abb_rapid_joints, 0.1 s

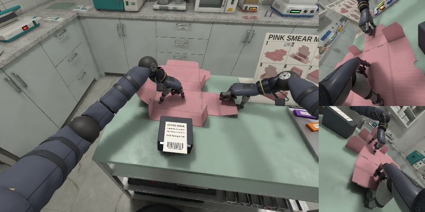R joints 58 58 -63 71 122 -64 -74, 574 -324 878, 7 20 -98, 33 92 21, 30, tips 16 16 107, 16 79 108, 6 44 74, -10 40 66, -21 39 60. L joints 57 4 -46 66 60 -74 -32, 605 -62 882, 1 0 -100, -29 96 -1, 72, tips 15 13 123, 15 -104 124, 6 -44 73, -10 -41 64, -22 -39 58. Torso joints 671. Base. Head 0 49. Camera 125 0 1380, 66 0 -75, 0 -100 0
T_ROB_R: MoveAbsJ [58.5,58.3,-62.9,71.1,122.1,-64.4,-74.2], vmax, fine, tool0;
T_ROB_R: g_MoveTo 30.4;
T_ROB_R: Set_thumb [15.8,15.8,107.1];
T_ROB_R: Set_index [15.7,78.7,107.9];
T_ROB_R: Set_middle [6.2,43.7,74.1];
T_ROB_R: Set_ring [-9.9,40.1,66.0];
T_ROB_R: Set_little [-21.3,39.0,59.6];
T_ROB_L: MoveAbsJ [56.9,3.6,-46.2,65.6,60.4,-74.3,-32.4], vmax, fine, tool0;
T_ROB_L: g_MoveTo 72.3;
T_ROB_L: Set_thumb [14.8,13.3,122.5];
T_ROB_L: Set_index [14.9,-104.2,124.2];
T_ROB_L: Set_middle [6.1,-43.7,72.9];
T_ROB_L: Set_ring [-9.6,-40.7,64.3];
T_ROB_L: Set_little [-21.6,-39.3,58.0];
Set_torso [671.1];
Set_base [0.0,0.0,0.0];
Set_head [0.1,48.9];

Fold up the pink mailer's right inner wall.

T_ROB_R: MoveAbsJ [60.3,56.9,-63.2,73.1,119.8,-63.6,-69.7], vmax, fine, tool0;
T_ROB_R: g_MoveTo 30.7;
T_ROB_R: Set_thumb [15.8,15.9,107.2];
T_ROB_R: Set_index [15.5,78.7,107.8];
T_ROB_R: Set_middle [6.2,43.7,73.5];
T_ROB_R: Set_ring [-10.1,40.1,65.8];
T_ROB_R: Set_little [-20.5,39.0,59.2];
T_ROB_L: MoveAbsJ [56.2,3.4,-46.4,64.0,60.3,-73.3,-33.5], vmax, fine, tool0;
T_ROB_L: g_MoveTo 57.1;
T_ROB_L: Set_thumb [15.3,9.8,123.7];
T_ROB_L: Set_index [15.1,-102.0,124.6];
T_ROB_L: Set_middle [6.1,-43.7,72.1];
T_ROB_L: Set_ring [-9.7,-40.9,63.7];
T_ROB_L: Set_little [-21.2,-39.2,57.3];
Set_head [0.2,48.8];
